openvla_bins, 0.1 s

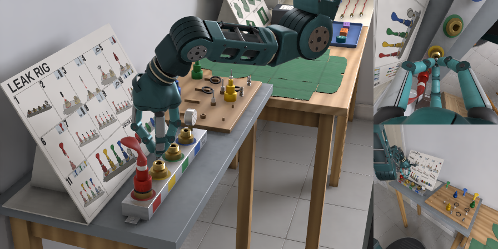R -58 45 1118, 0 90 43, 94 14 -30, 6, tips 0 -10 152, 11 6 152, -10 6 152. Base. Camera 605, 0 -90 -43

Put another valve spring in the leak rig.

128 130 129 128 128 128 0 128 128 128 128 128 128 128 128 128 128 128 128
